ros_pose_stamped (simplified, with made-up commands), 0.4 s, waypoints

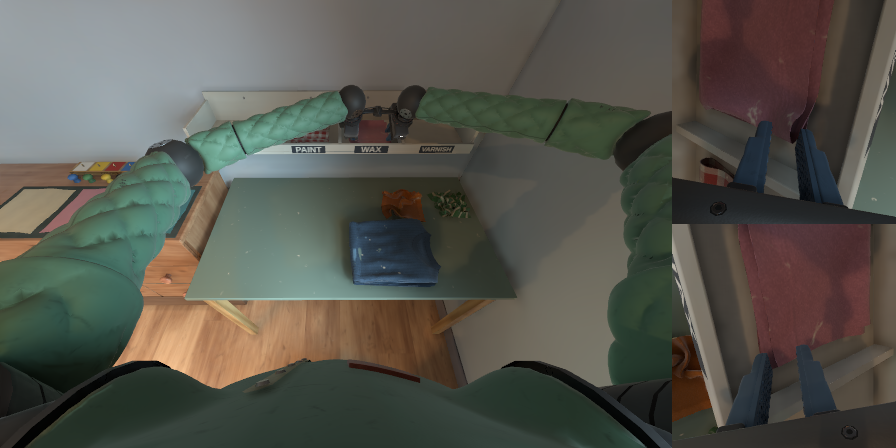R 951 -207 1141, 56 10 -82, 82 10 57, 23. L 953 -69 1142, 56 -11 -82, -82 9 -57, 22. Base. Head 0 52. Camera 144 -3 1621, 61 0 -79, 0 -100 0
right_pose: {position: {x: 0.9505, y: -0.2074, z: 1.1412}, orientation: {x: 0.630, y: 0.716, z: 0.235, w: 0.186}}
right_gripper: {position: 0.0225}
left_pose: {position: {x: 0.9529, y: -0.0691, z: 1.1420}, orientation: {x: -0.633, y: 0.714, z: -0.238, w: 0.185}}
left_gripper: {position: 0.0221}
base: {forward: 0.0000, left: 0.0000, turn_left: 0.000}
head: {pan: 0.000, tilt: 0.906}

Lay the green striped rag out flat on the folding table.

right_pose: {position: {x: 0.9339, y: -0.2072, z: 1.2091}, orientation: {x: 0.649, y: 0.730, z: 0.178, w: 0.120}}
right_gripper: {position: 0.0265}
left_pose: {position: {x: 0.9357, y: -0.0694, z: 1.2098}, orientation: {x: -0.651, y: 0.728, z: -0.178, w: 0.120}}
left_gripper: {position: 0.0271}
base: {forward: 0.0000, left: -0.0001, turn_left: 0.000}
